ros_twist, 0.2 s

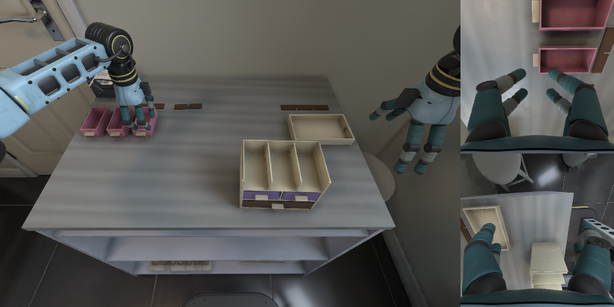R 427 -345 178, 0 0 -100, -100 5 0, 112, tips 19 -71 129, 19 71 129, -19 71 129, -19 -71 129. L 586 249 81, 0 0 -100, 100 -1 0, 33, tips 19 25 131, 19 -25 131, -19 -24 131, -19 24 131. Base. Head 0 53. Camera 128 -1 526, 60 0 -80, 0 -100 0

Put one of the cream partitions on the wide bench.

right_twist: {linear: {x: 0.000, y: 0.000, z: 0.000}, angular: {x: 0.00, y: 0.00, z: 0.00}}
right_gripper: {position: 0.112}
right_thumb: {thumb_x: 0.000, thumb_y: 0.000, thumb_z: 0.000}
right_index: {index_x: 0.000, index_y: 0.000, index_z: 0.000}
right_middle: {middle_x: 0.000, middle_y: 0.000, middle_z: 0.000}
right_ring: {ring_x: 0.000, ring_y: 0.000, ring_z: 0.000}
left_twist: {linear: {x: 0.000, y: 0.000, z: 0.000}, angular: {x: 0.00, y: 0.00, z: 0.00}}
left_gripper: {position: 0.033}
left_thumb: {thumb_x: 0.000, thumb_y: 0.000, thumb_z: 0.000}
left_index: {index_x: 0.000, index_y: 0.000, index_z: 0.000}
left_middle: {middle_x: 0.000, middle_y: 0.000, middle_z: 0.000}
left_ring: {ring_x: 0.000, ring_y: 0.000, ring_z: 0.000}
cmd_vel: {linear: {x: 0.000, y: 0.000}, angular: {z: 0.00}}
head: {pan: 0.00, tilt: 0.00}
